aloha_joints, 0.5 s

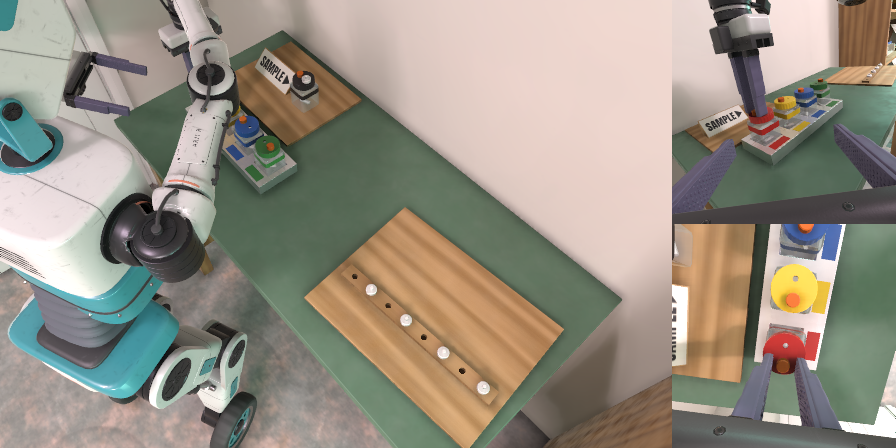R joints 94 -15 -84 34 -92 96 -16, 553 72 110, 0 0 -100, -91 42 0, 29. L joints 40 82 -62 107 -11 43 -104, 444 202 118, 33 -92 -21, -94 -33 0, 128. Torso joints 338. Base. Camera -199 -640 996, 48 23 -84, 43 -90 0
[0.696, 1.431, -1.076, 1.874, -0.193, 0.759, -1.817, 1.00, 1.648, -0.262, -1.468, 0.600, -1.600, 1.677, -0.275, 0.23, 0.338, 0.000, 0.000, 0.000]

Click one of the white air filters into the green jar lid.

[0.696, 1.432, -1.076, 1.875, -0.193, 0.758, -1.817, 1.00, 1.667, -0.261, -1.460, 0.593, -1.592, 1.694, -0.280, 0.21, 0.338, 0.000, 0.000, 0.000]
